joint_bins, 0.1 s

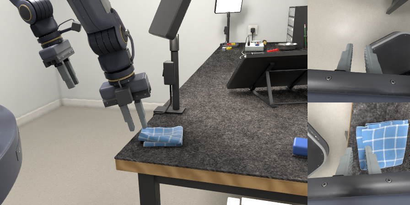R joints -23 37 -9 117 -45 24 -6, 448 -112 37, 25 1 -97, 84 -50 21, 21. L joints -22 10 -1 136 -45 29 22, 345 133 113, 30 -8 -95, -55 -83 -11, 21. Torso joints 430. Camera 202 -730 297, 41 86 -30, 90 -44 -5

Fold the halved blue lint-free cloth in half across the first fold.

130 120 131 130 131 134 123 138 128 128 128 128 128 128 128 50 128
